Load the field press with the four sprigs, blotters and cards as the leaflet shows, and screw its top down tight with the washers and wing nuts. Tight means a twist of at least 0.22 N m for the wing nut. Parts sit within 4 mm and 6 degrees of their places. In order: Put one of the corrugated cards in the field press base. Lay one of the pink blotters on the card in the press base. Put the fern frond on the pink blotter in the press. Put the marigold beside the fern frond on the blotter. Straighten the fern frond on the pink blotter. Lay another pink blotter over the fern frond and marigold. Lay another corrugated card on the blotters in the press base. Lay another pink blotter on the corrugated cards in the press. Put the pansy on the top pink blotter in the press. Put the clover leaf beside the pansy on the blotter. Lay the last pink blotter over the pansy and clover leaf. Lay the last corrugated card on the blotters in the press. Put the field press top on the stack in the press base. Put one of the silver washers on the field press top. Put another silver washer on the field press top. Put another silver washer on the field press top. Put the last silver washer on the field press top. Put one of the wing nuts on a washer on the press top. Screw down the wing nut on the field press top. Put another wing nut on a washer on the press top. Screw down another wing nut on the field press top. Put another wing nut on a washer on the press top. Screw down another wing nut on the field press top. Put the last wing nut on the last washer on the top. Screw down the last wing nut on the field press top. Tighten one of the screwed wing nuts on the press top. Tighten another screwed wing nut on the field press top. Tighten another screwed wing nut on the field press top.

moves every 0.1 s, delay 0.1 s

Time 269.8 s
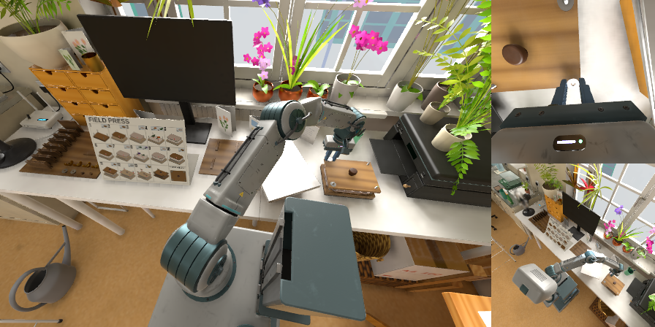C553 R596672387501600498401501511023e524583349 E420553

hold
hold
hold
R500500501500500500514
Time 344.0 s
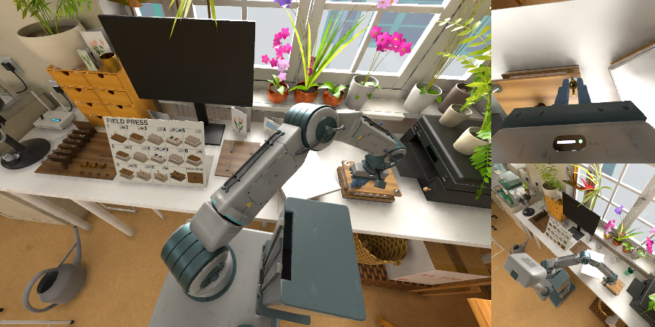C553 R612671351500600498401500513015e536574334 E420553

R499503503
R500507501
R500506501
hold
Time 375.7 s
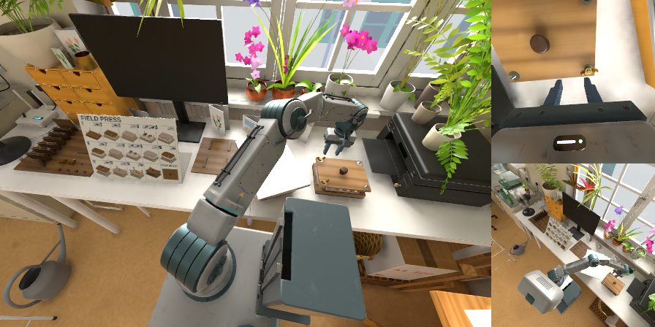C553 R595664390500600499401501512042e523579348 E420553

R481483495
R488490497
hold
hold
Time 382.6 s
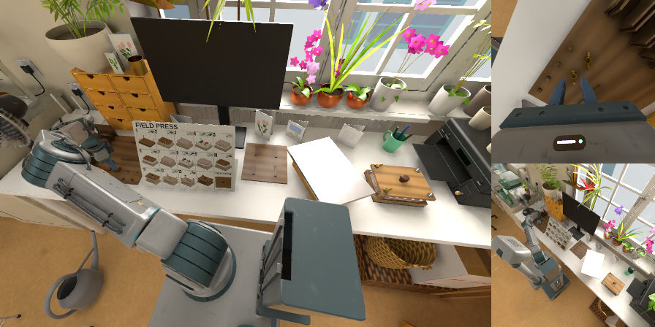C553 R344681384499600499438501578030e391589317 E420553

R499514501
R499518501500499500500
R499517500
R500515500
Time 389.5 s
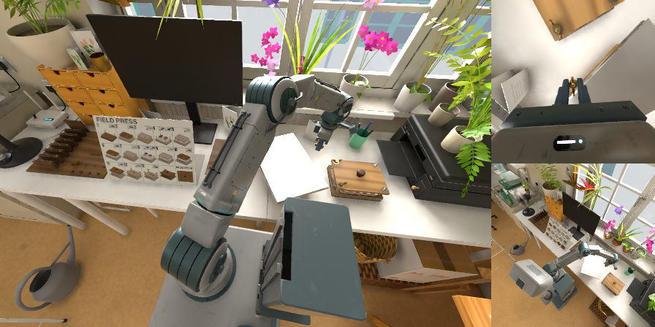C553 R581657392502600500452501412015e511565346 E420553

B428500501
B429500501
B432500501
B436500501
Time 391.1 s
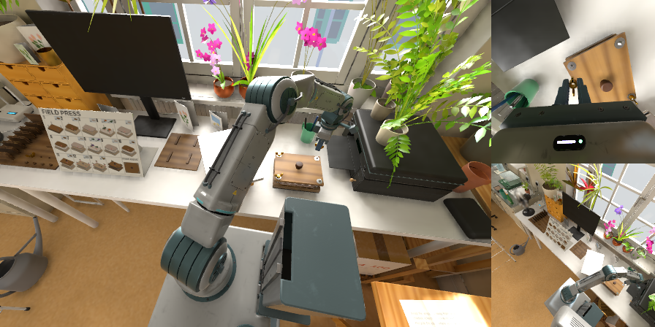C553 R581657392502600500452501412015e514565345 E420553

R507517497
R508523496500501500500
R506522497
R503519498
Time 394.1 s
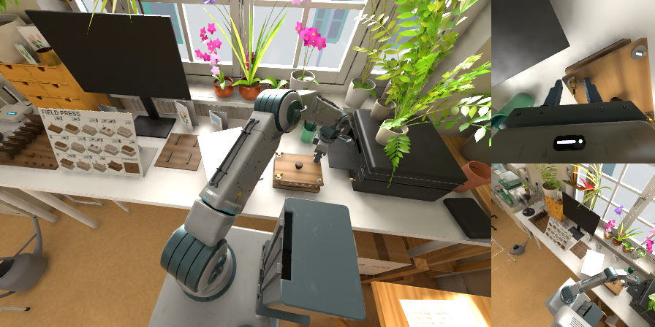C553 R585674391502600499450500413042e520574348 E420553

R501488505
R495490511
R488496517
R493500522
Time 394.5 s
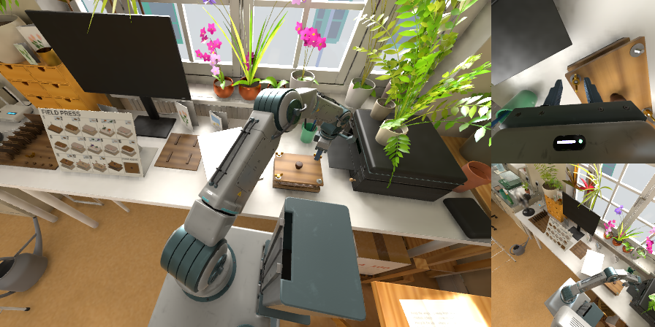C553 R584670393502600500450501414042e519573348 E420553

R505500522
R519501513
R527501506
R528501492
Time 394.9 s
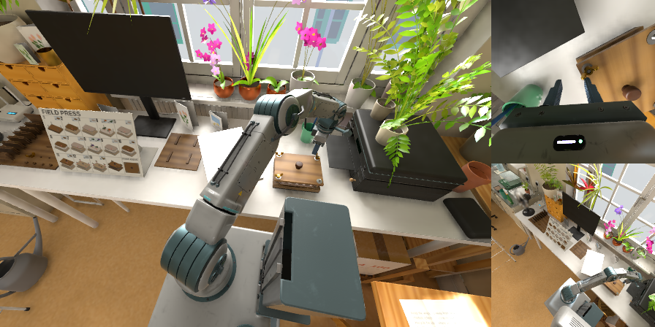C553 R585670401502600499450500413043e521580350 E420553

R523500481
R510499476
R496499477
R483500484
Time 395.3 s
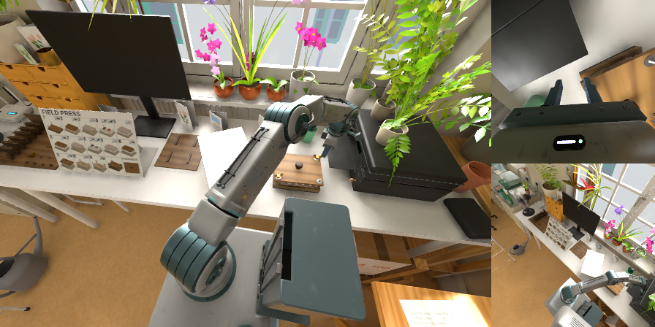C553 R594670395502600500450501414042e526582347 E420553

R475500493e480480504
R472500507
R476500517
R487500523
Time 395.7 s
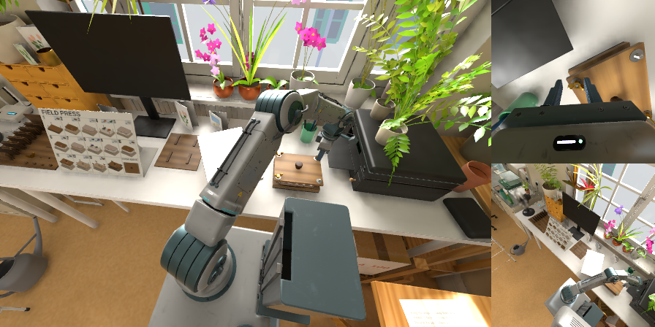C553 R585671393502600500450501413042e518574349 E420553

R499500524
R514500517
R524499509
R528499496
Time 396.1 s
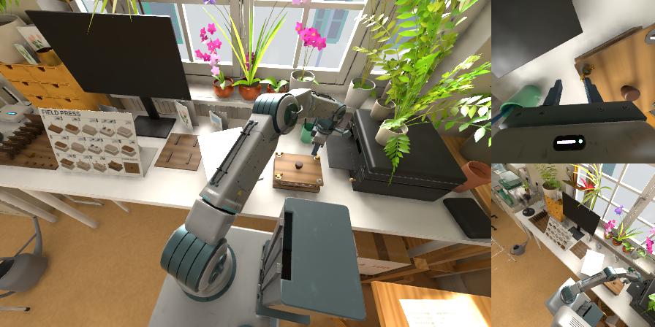C553 R584671400502600499450500413043e520580351 E420553

R525500485
R515500477
R502500476
R486499482
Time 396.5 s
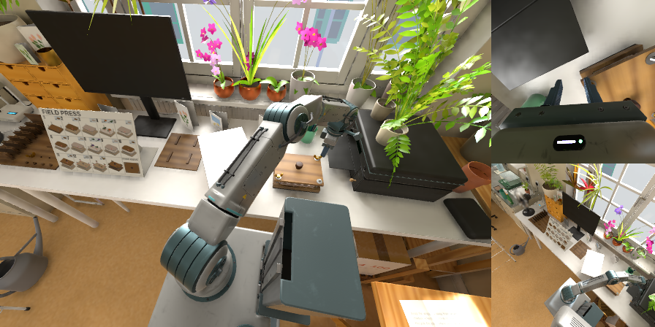C553 R593671396502600500450500414042e526582348 E420553

R477499490
R473499503
R475500514
R484501522
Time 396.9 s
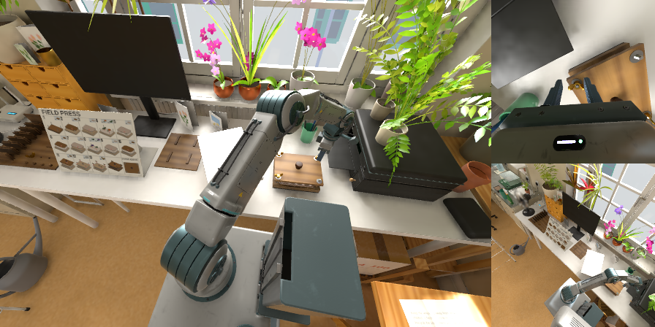C553 R586670392502600500450501414042e520574347 E420553

R494501524
R509500519
R520500512
R527500501
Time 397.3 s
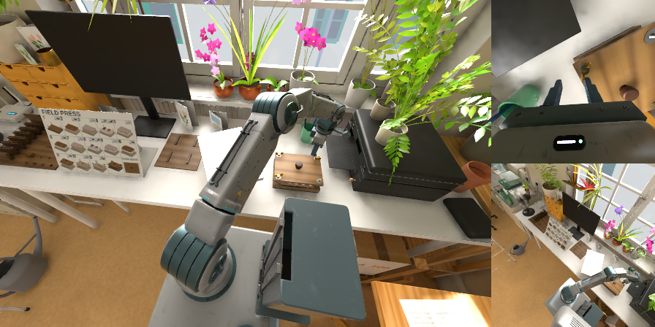C553 R583671400502600499450500413043e519578350 E420553

R527500489
R520500478
R509500475e500486493
R492499480e489479498
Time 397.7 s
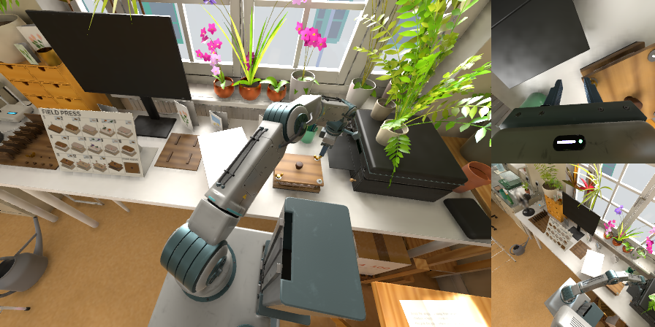C553 R593671397502600499450500414042e526583348 E420553

R481499487
R474498499
R474499509
R480499520
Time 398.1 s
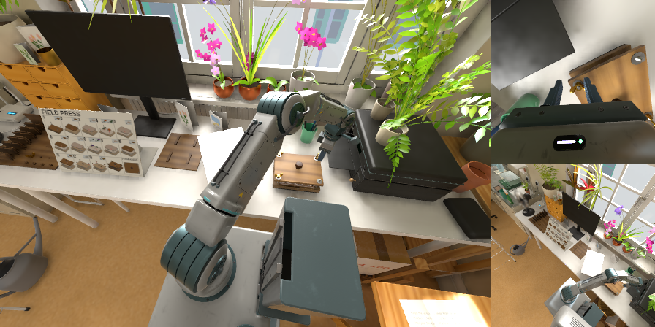C553 R586671392502600500450501414042e519574348 E420553

R490500524
R505500522
R517500516
R524500503
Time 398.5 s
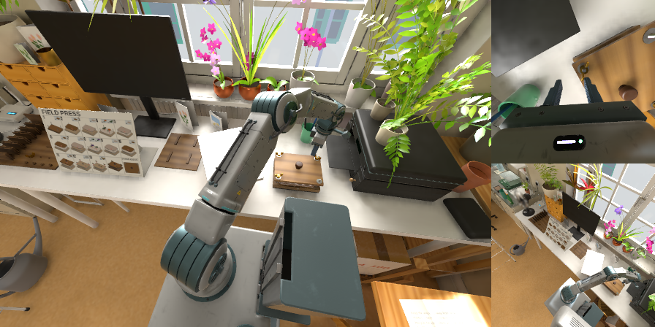C553 R583670400502600499450500413043e519578350 E420553

R525500492
R518500490
R510500494
hold
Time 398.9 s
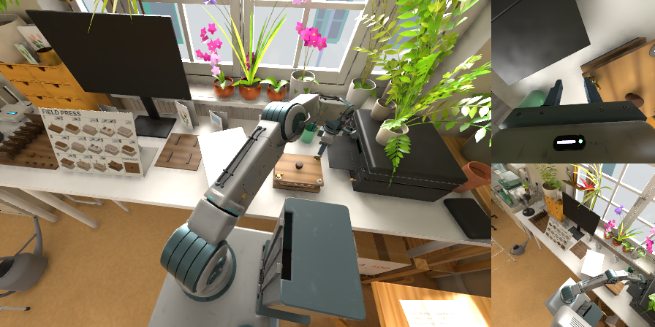C553 R592671399501600500450500414042e525584349 E420553

hold
hold
R498489499
R496478496
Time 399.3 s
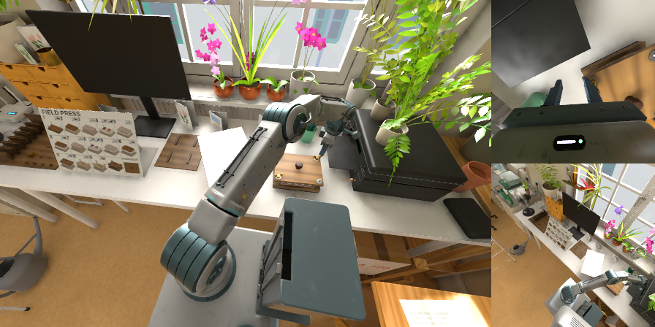C553 R592671399502600500450501413042e525584349 E420553

R490473489
R484478482
R483482481
R486484484
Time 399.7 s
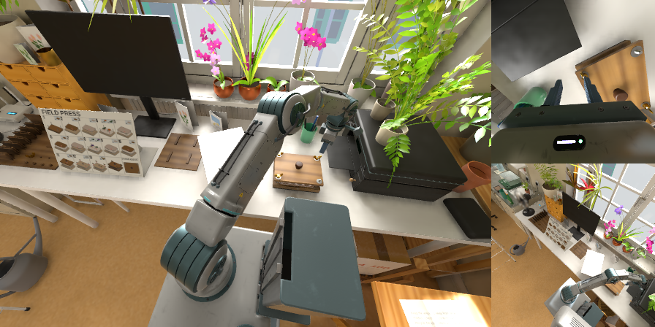C553 R587661394502600500450501414042e519570346 E420553

R492490490
hold
hold
hold
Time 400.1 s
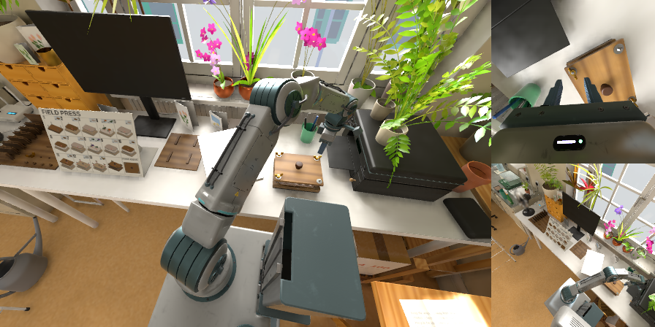C553 R584657390502600500450501413042e517565344 E420553

hold
hold
B504500500
B512500500
B522500499
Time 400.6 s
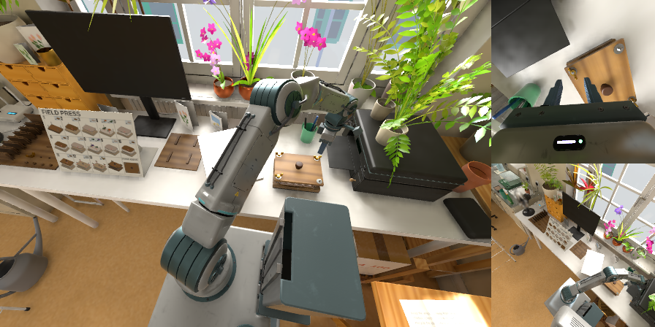C553 R584658390502600500450501413042e517566344 E420553

B531500499
B539500498
B546500498
B553500497
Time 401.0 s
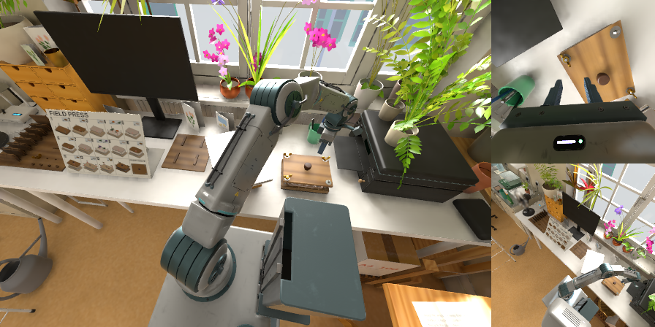C553 R584658390502600500450500413042e514566345 E420553

B560500497
B565500496
B569500496
B571500496
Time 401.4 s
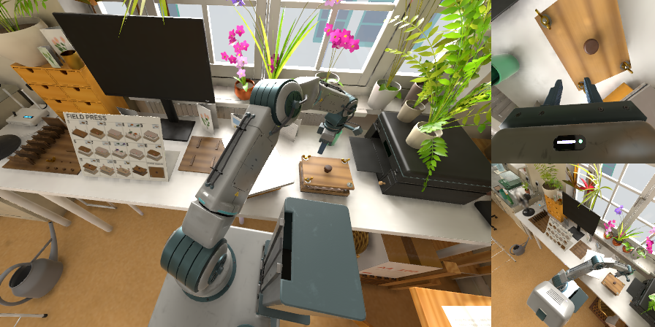C553 R584658390502600500450501413042e517566344 E420553

B573499496
B574499496
B574500497
B572500499
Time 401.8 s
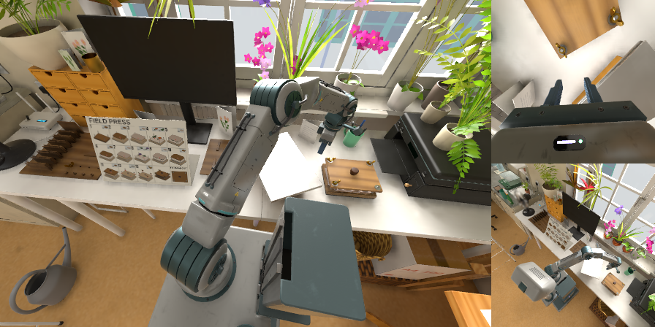C553 R584657390502600500450501413042e513566345 E420553

B569500498
B565500497
B560500497
B554500497
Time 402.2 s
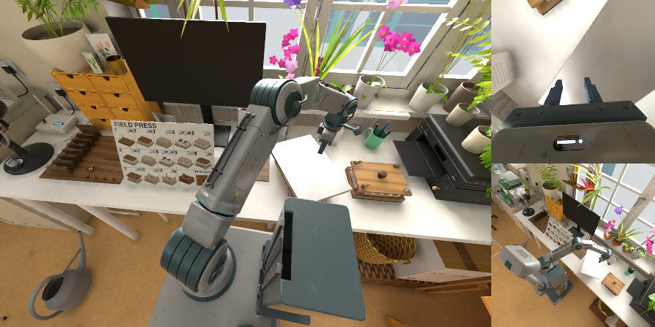C553 R585657390502600500450501413042e517566344 E420553

B547500497
B540500498
B531500498
B523500499
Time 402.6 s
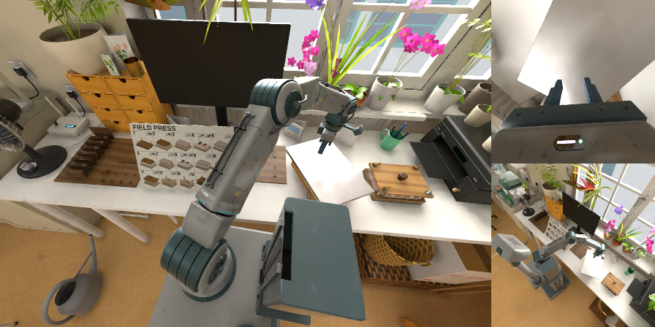C553 R585657390502600500450501413042e517566344 E420553

B513500499
hold
hold
hold
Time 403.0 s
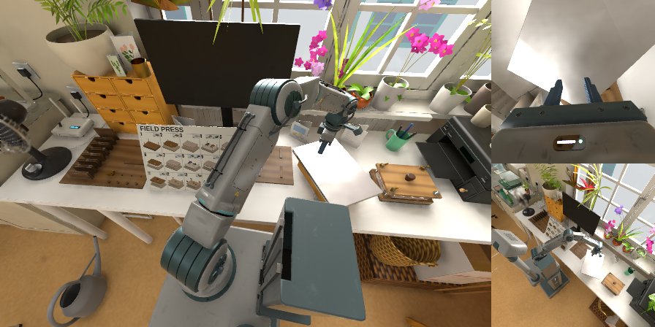C553 R585657390502600500450501413042e518566344 E420553

hold
R488497494500504500488
R475493488500509500500
R457488482500514500500
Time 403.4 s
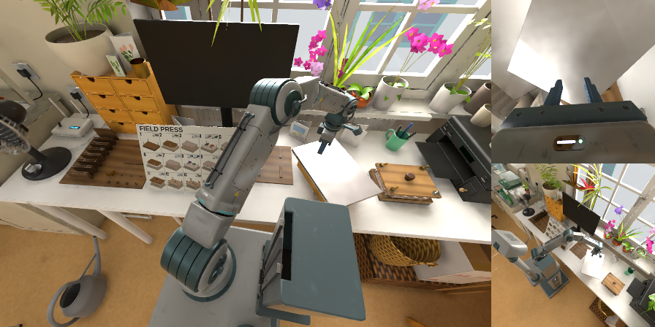C553 R583657389502600499448500415038e516564344 E420553

R445486478500517500500
R438484475500519500500
R436483475500520500500
R435483476499520500500
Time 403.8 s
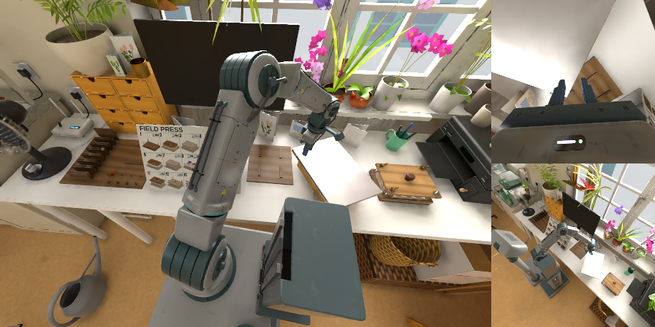C553 R562652381502600500430501428030e500548339 E420553

R435485477499519501500
R434486479499518501500
R433488480499518501500e458476468
R431489483499517500500e460479467
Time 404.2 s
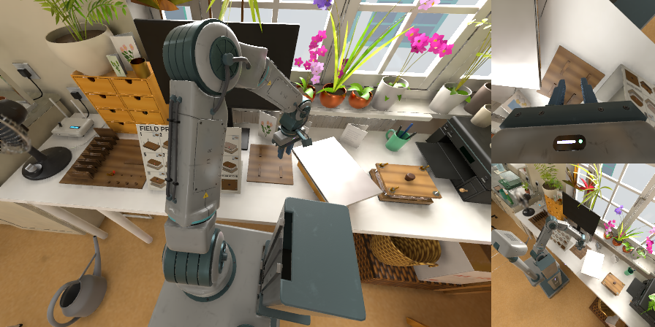C553 R535646371502600499413501450030e481534327 E420553

R429491486500516500500
R429492487500516500500
R429494487499516501500
R429495488499515501500
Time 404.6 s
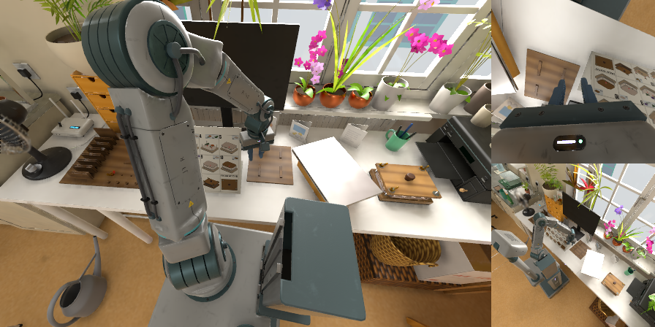C553 R506642365502600499404501472030e467526312 E420553

R429496490500514501500
R428497491500514500500
R428498491500514500500
R429499491499514501500
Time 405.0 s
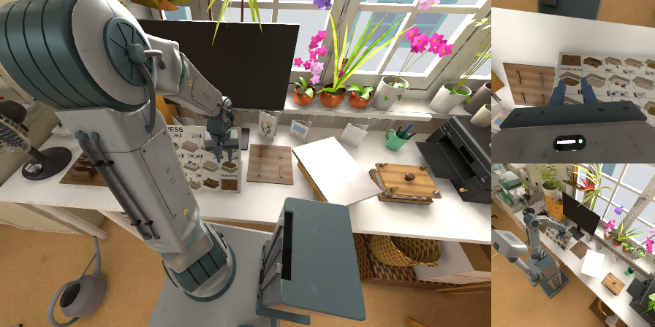C553 R476640360501600499400501493030e461522299 E420553

R430501491500515501500
R430503493500515501500
R430505495500514501500
R430507498500514501500
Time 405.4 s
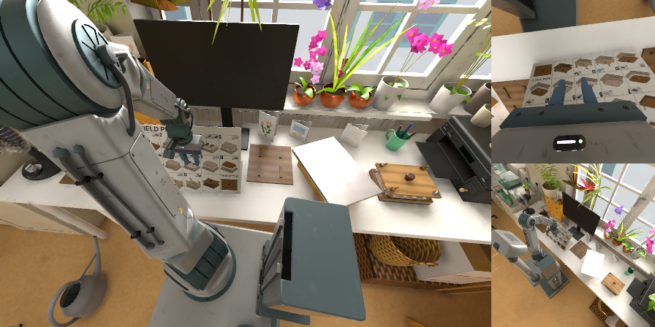C553 R446641356501600498401501513030e454522294 E420553

R430509502500514501500
R429512504500514501500
R430515506500514500500e449523505
R431517507500514500500e448527505
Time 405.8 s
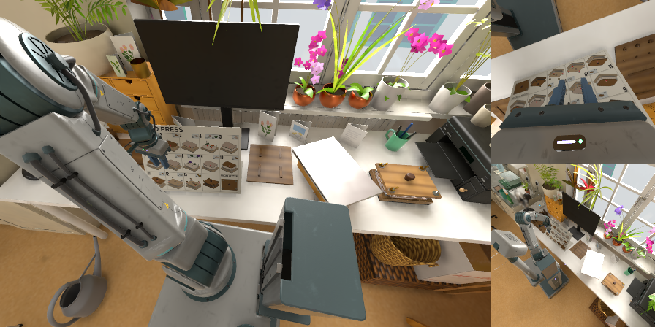C553 R417644356500600498405501533030e438527295 E420553

R432519509500514501500e451530506
R435522512500513501500
R436525514500512501500
R437529518500512501500
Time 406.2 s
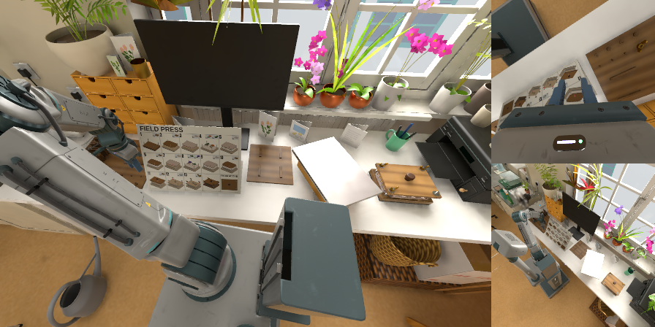C553 R389652360500600498414501550030e417540297 E420553

R439531521500512501500
R441533523500512501500
R441533524501512501500
R443534525501511501500
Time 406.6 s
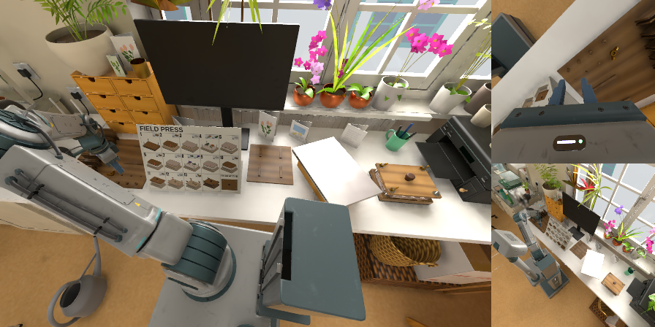C553 R363664367500600498423502564030e400559303 E420553

R448534525500510501500
R459529521500508501500
R472521516500506501500
R486511509
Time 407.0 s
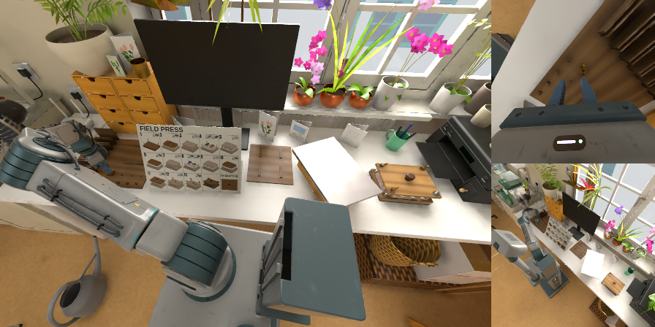C553 R342677376500600498433502575030e391583312 E420553

R496504505
hold
hold
hold
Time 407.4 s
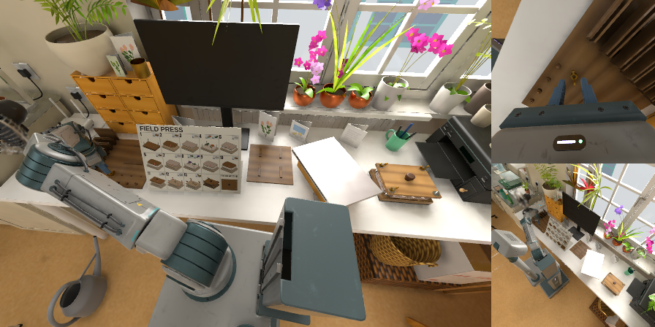C553 R338680378499600498435501576030e390589315 E420553

hold
hold
R500507501
R500514501500499500500
R499518501
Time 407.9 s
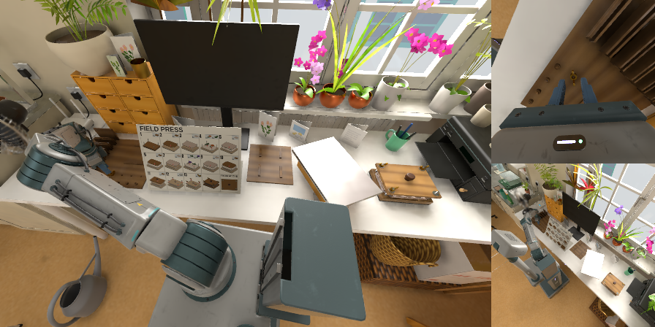C553 R338682378499600498435501576030e390589316 E420553

R499516501
R500515501
R500513500
R500508500
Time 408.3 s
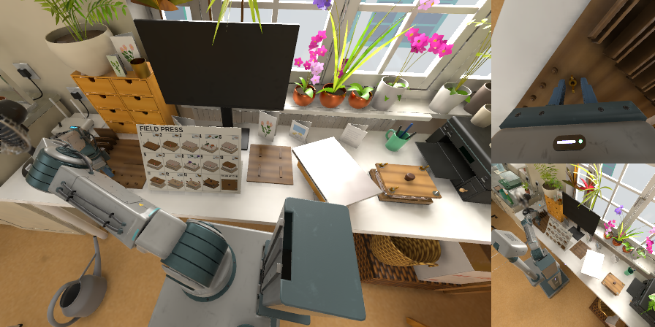C553 R338689379499600498435501576030e389594317 E420553

hold
hold
R500500500500500500470
hold
hold
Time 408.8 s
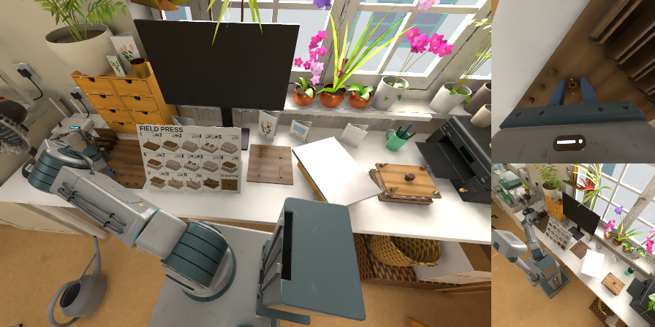C553 R338690379499600498435501576022e389596317 E420553

hold
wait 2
R504487498500499500500
R510474494
R526467483501497500500
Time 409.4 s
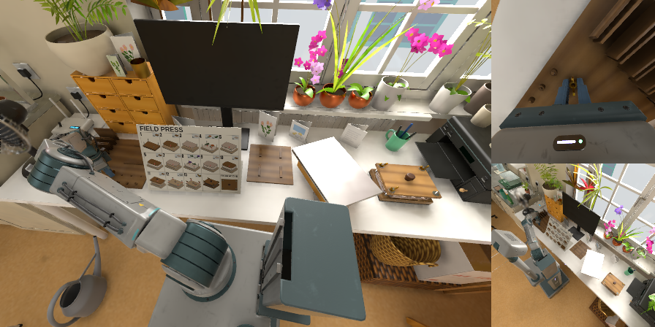C553 R338689378499600498434501575015e390594316 E420553

R542470473500494500500e509441469
R553472467500493500500
R558473467500493499500
R561475469500493499500
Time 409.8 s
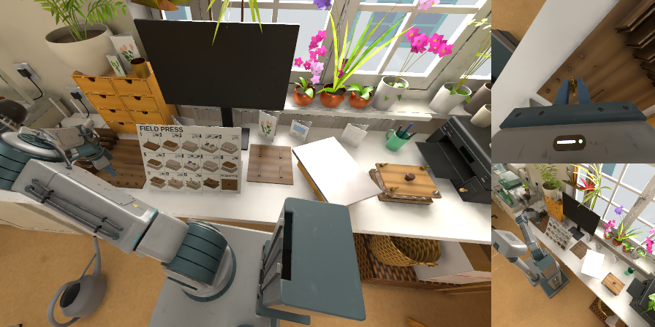C553 R353676369498600499429499571015e393571306 E420553

R562477471499493499500
R565479476499493499500
R567481481499493499500
R568485486500493499500
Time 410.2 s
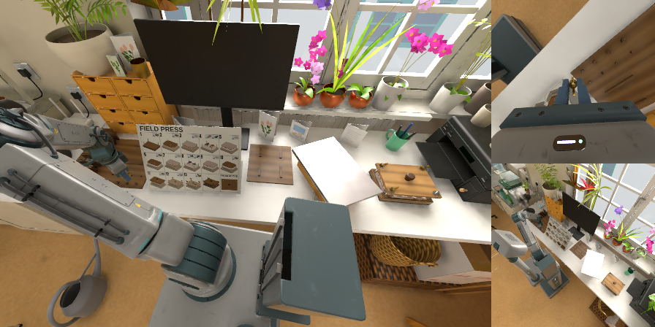C553 R379666357498600499423500563015e407549298 E420553

R569488490500494499500
R571492495500494499500
R572495498500494499500
R572497500500495499500
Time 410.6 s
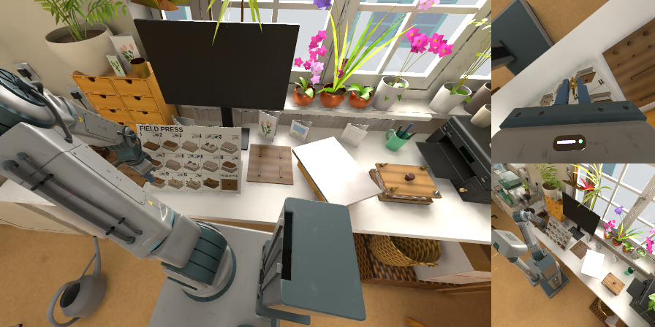C553 R411661352499600499416500555015e427534300 E420553

R572498501499495500500
R572497502499495500500
R571496502500495499500
R571496501500495499500
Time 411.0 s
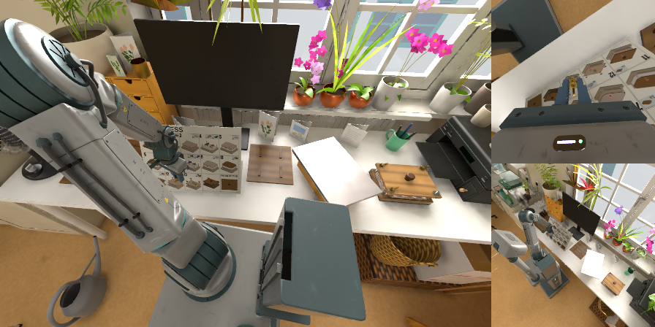C553 R441660353499600498413500549015e443528305 E420553

R572497501500494499500
R572498502500495499500
R571498501500495499500
R570499500500495499500
